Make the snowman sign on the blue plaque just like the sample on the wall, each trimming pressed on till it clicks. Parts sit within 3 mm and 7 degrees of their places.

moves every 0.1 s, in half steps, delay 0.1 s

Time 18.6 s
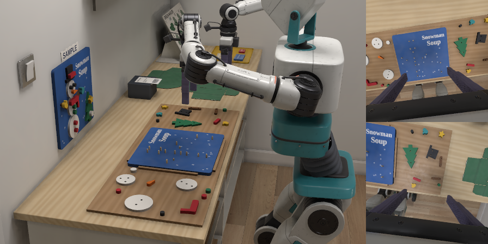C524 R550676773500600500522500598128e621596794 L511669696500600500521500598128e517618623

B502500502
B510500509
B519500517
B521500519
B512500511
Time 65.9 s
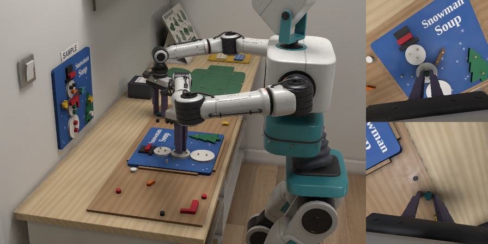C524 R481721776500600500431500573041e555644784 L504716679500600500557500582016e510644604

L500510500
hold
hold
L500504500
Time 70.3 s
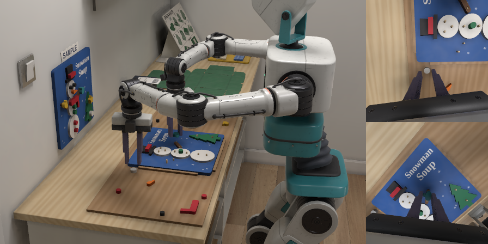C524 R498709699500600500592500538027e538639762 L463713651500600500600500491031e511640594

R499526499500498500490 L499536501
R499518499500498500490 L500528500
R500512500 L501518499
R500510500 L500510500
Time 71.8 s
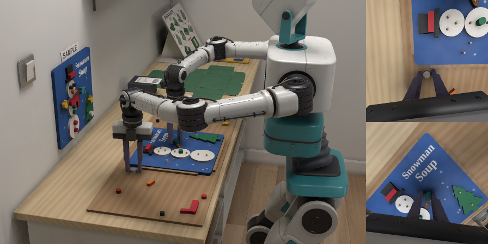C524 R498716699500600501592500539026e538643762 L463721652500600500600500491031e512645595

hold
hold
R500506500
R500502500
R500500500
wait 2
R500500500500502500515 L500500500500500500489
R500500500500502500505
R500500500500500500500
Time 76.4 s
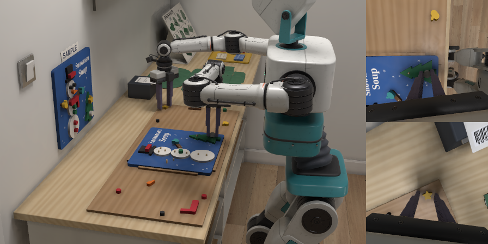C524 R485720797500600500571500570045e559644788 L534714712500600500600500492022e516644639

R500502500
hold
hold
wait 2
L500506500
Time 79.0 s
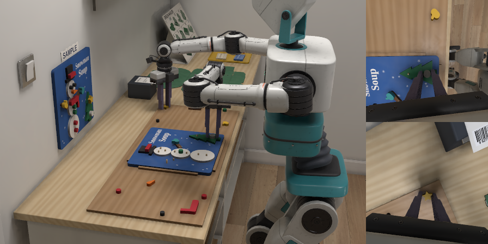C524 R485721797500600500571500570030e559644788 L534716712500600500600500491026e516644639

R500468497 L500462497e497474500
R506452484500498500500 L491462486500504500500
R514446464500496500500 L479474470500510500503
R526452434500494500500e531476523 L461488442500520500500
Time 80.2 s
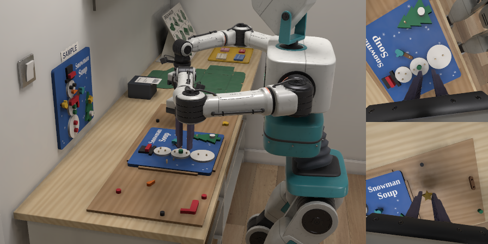C524 R505707748499600501559500580030e566637794 L505708669500600500584500446029e511639597

R546500382499490499500 L430500399500532500500e524494418
R547502385499490499500 L430500399500532500500e526490428
R541502394499490499500 L430500402499534501500e527494435
R531502422499492499500 L431504404499534501500e526500445
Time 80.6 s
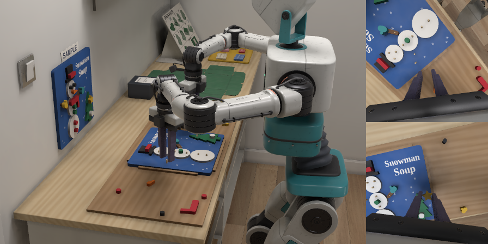C524 R516707723499600501553500585030e558638787 L490708647500600501568500427029e516638578

R519504453 L437508409499530501500e524498454
R509512478 L454520432499522501500
R501512493 L472528460499514501500
R500508500 L487520482499508501500
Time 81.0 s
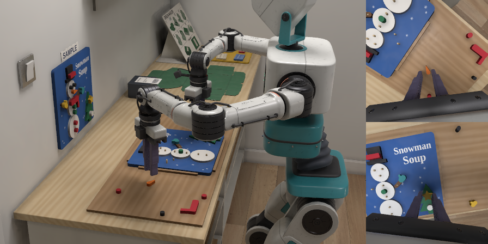C524 R519708714500600501551500586030e552639782 L479711630500600501552500415029e521638568

hold
L500500500
hold
R499502499 L500502500
R499514499 L501516501
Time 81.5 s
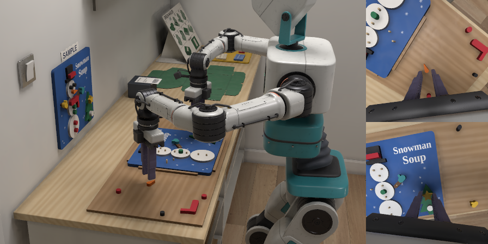C524 R519709714500600500551500586030e552640782 L478713628500600500550500414029e522639568

R500526500500498500490e501506501 L500532503500498500500
R500526500500498500490e501504501 L499534501
R499518501500500500490 L500526500
R500514500 L500518500
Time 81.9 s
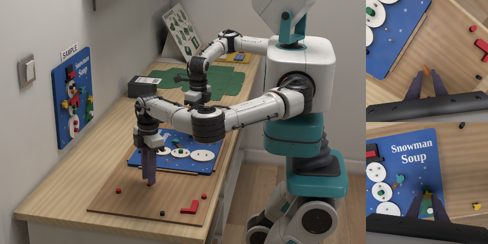C524 R519713714500600500550500586030e552641782 L478718629500600500551500414029e522641568

R500512500 L500512500
hold
hold
hold
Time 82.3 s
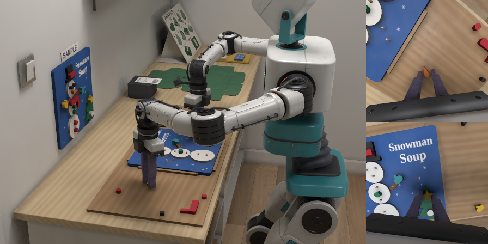C524 R519716714500600500550500586030e552642782 L478721629500600500551500414029e522642569

hold
L500500500
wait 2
R500506500
R500512500
R500512500
hold
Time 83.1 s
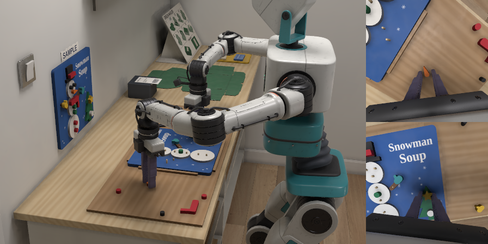C524 R519716714500600500550500586030e552642782 L478721629500600500551500414029e522642568

hold
R500510500500500500515
hold
R500508500
R500496500500500500486
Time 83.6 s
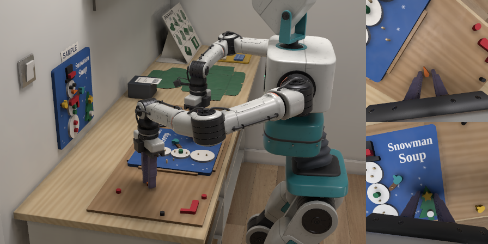C524 R519717715500600500550500586045e552643782 L478721629500600500551500414029e522642568

R500494500
hold
R500498500
hold
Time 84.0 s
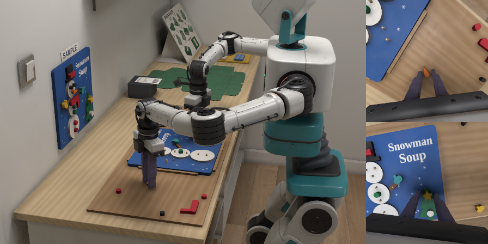C524 R519716715500600500550500586037e552643782 L478721629500600500551500414029e522642568

hold
hold
hold
R500500500500500500504 L500500500500500500484
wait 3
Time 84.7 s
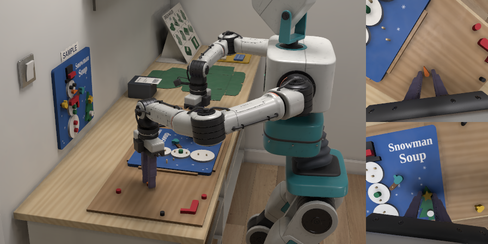C524 R519716714500600500550500586034e552643782 L478721629500600500551500414029e522642568

hold
hold
R500488500 L500492500
R500468500 L500478500
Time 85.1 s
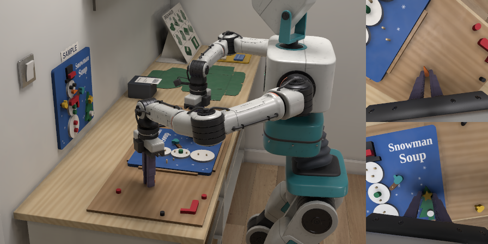C524 R519716715500600500550500586034e552643782 L478721629500600500551500414015e522642568

R502460507 L502460507500498500500
R511470521500498500500 L505448521500494500500
R520482546500494500496 L512448549500488500500
R534494575500490500500 L520456578499482499500
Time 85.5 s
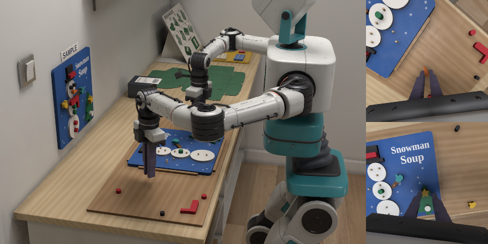C524 R520709718500600500549500587034e554639784 L478712632499600500554501416015e521639569

R543500597500488500500 L525472597499478499500
R548502604499488499506 L525488605500474500500
R549500606500488497500e610488552 L525498608501472499500e471494582
R548500607501488499500 L525500608501474499500
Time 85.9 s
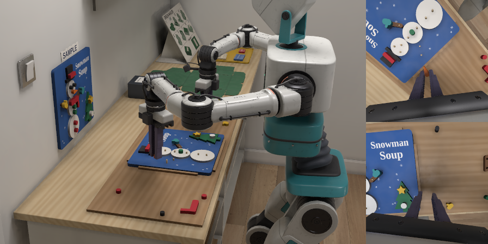C524 R530708739499600499542501591030e573639797 L483707653500600500568500427015e515637582

R548500607503488500500 L525500605500474500500
R547500606503488500500 L525500602501474501500
R547500606501488499500 L519502586501478501500
R548500607501488499500 L512504558501486501500
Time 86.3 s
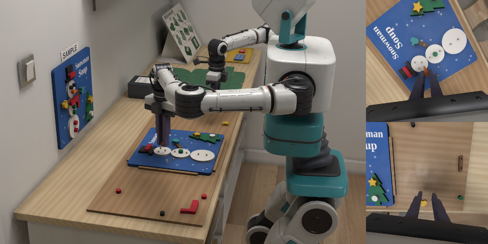C524 R539708762499600500533501594030e598637805 L488707676500600500581500441015e510637602

R547502606501486499500 L507506531500494500500
R545504602501486499500 L503512511
R539512585501490499500 L501512501
R526526557501494499500 L500506500501500501500
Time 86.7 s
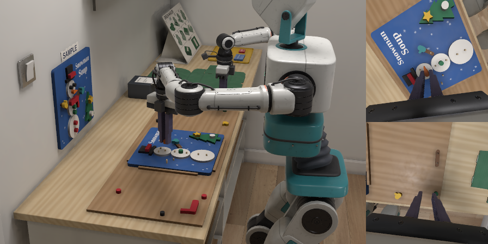C524 R549709785500600499524501597030e620636805 L490709682500600499584499445015e510638610

R513526531503496500500
R505514513
hold
hold
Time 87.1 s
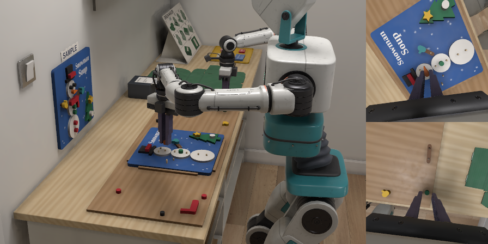C524 R552713791500600500521500598030e625635804 L490709682500600500584500445015e510639610

hold
R500516500 L500514500500498500500
R500532500 L500526500500496500493
R500534500 L500526500500498500493
R500526500 L500520500500500500493
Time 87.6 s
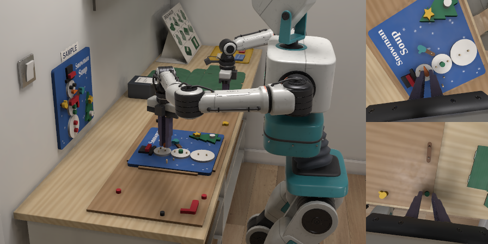C524 R552718791500600500521500598030e624635804 L490712682500600500585500447015e510640610

R500518500 L500514500
R499512499 L500512500
hold
hold
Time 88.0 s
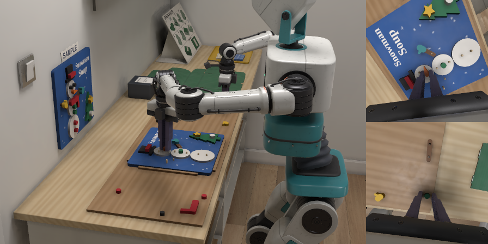C524 R552721791500600500522500598030e623636804 L490716682500600500584500446014e510642610

hold
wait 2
L500506500
L500512500e500498500
L500510500
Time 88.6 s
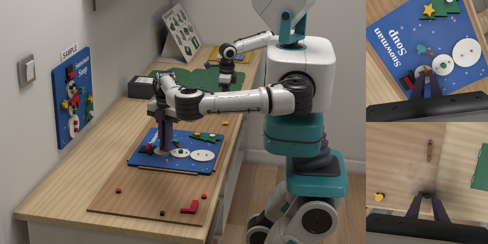C524 R552721791500600500521500598030e623636804 L490716682500600500584500447014e510643610

L500510500
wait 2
L500510500500500500515
hold
L500508500
L500502500
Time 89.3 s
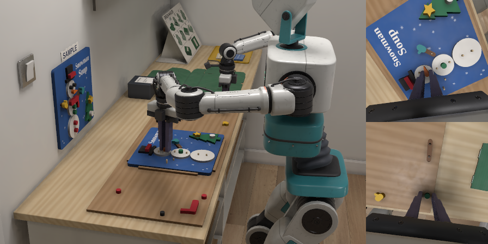C524 R552721791500600500521500598030e623636804 L490716682499600500585501447014e510642610

L500500500501500499497
hold
hold
hold
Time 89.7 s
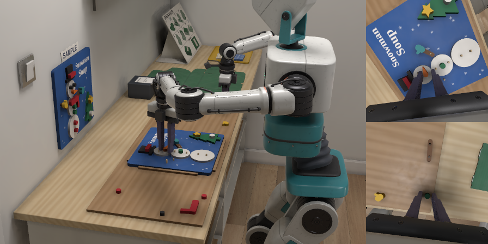C524 R552721791500600500521500598030e623636804 L490716682501600500584499446028e510642610

L499498501
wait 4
L501498501
L501496501
hold
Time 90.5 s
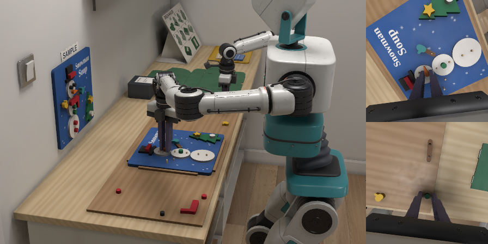C524 R552721791500600500521500598030e623636804 L490716682500600501585500447015e510642609

hold
hold
R500500500500500500484 L500500500500500500504
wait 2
L500500500
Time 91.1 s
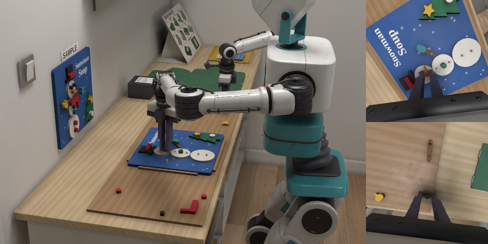C524 R552721791500600500521500598030e623636804 L490716682500600501584500447020e510642610

hold
L500500500
R500492500 L500488500
R500478500 L500468500
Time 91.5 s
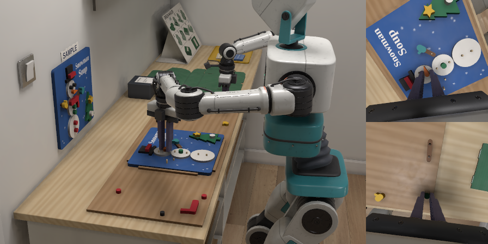C524 R552721791500600500521500598016e623636804 L490716682500600501585500447019e510642610

R498460493 L495460493
R492448479 L488470478
R480448454 L473484453499498499512
R469458422 L456492424499496499500
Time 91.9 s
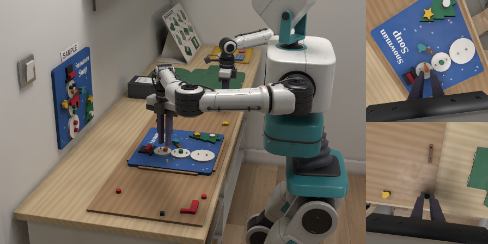C524 R551713789500600500521500598016e624635804 L489709680500600501585501447019e510639607

R462472402 L445498403500496500500e506492429
R459488394 L442502395500496500500
R456498391 L441500393500496500500
R456502391e389498496 L439502392500496500500
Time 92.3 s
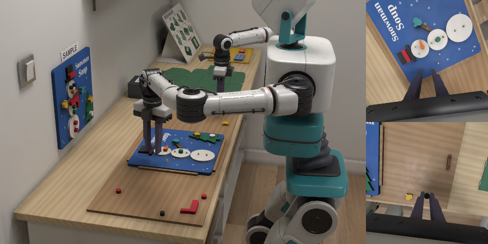C524 R543707769500600501521499598016e609637806 L478708661500600500586500449031e511637593

R458500393e386492485 L436502392499496501500
R458498393e383494473 L438500393499496501500
R458502393 L439502395
R456500391 L442502397500496500500
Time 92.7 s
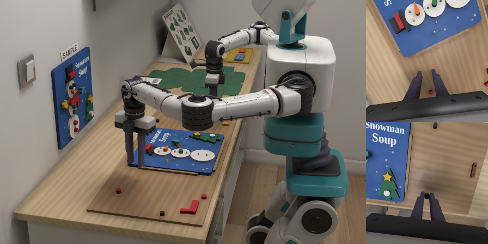C524 R535707745500600501521499598016e583637802 L465708637500600500588500452031e515638581

R456500391 L451514414
R458500393 L467526442499498501500
R458500393 L482526470
R458500393e413498417 L494514489e501500499
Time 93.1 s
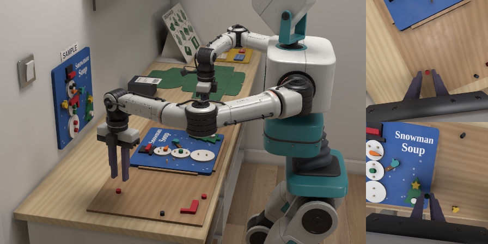C524 R526707724500600501522499598016e559638788 L456710619501600501588500453031e517640576

R456500391 Le500494500
R456500391
R459500394
R459500397
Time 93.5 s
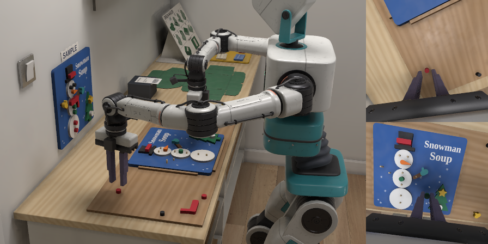C524 R516707698501600501522499598016e541638768 L454713617500600500589500453031e517640576

R464500415
R475504442
R485508469
R494512489
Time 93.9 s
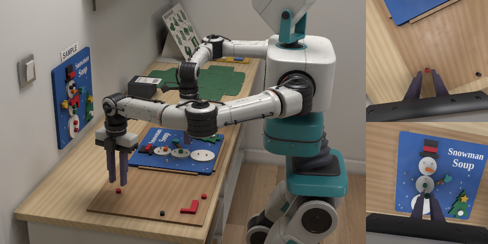C524 R510707680501600501522499598016e533639750 L454713617500600500589500453031e517640576

R499510499
hold
hold
hold
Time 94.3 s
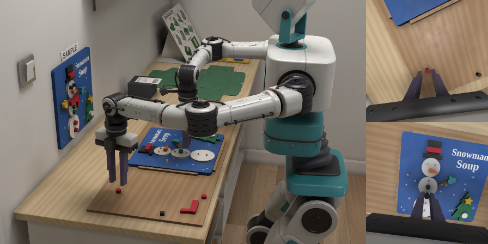C524 R509709678500600500522500598016e533640748 L454713617500600500589500453031e517640576

R500502500
hold
hold
L499502499
hold
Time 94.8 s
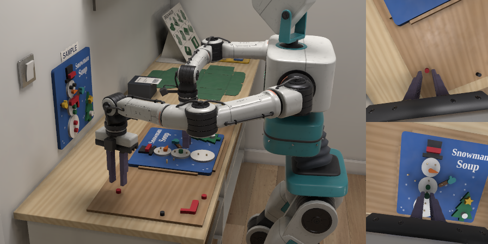C524 R509709678500600500521500598016e533640749 L454713617500600500589500453031e517640576

L500500500
hold
R500504500 L500502500
R500514500 L500516500500498500500
R500526500500500500492 L501530501
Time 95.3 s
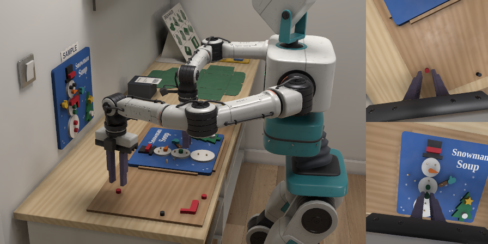C524 R509709678500600500521500598016e533640749 L454713617500600500589500453031e517640576

R500524500500500500492 L500534503
R500518500500500500492 L501528501
R500514500 L500518500
R500512500 L500512500
